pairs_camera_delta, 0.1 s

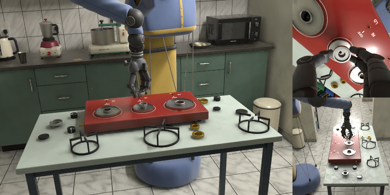R -36 -28 1492, 5 94 35, 58 -31 75, 45, tips 0 -34 176, 15 33 178, -15 34 178. Base. Camera 632, -5 -94 -34

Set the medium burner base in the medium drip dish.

position x=-45 y=+7 z=-11 rotation rx=-0.1 ry=-0.1 rz=+0.3 grip=-15 thumb thumb_x=+0 thumb_y=+9 thumb_z=-2 index index_x=+0 index_y=-6 index_z=-2 middle middle_x=+0 middle_y=-7 middle_z=-2 | base forward=+0 left=+0 turn_left=+0.0
